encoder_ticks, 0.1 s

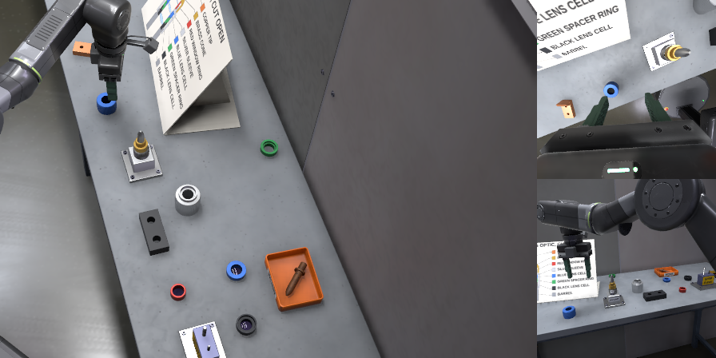R joints -53 54 27 0 98 -117, 529 504 163, 0 -1 -100, -18 -98 1, 64. Torso joints 334. Camera 510 -647 1582, 19 51 -84, 98 -18 12
1450,2666,2360,2046,3168,714,64,334

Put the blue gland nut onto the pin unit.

1429,2692,2326,2052,3175,639,64,334
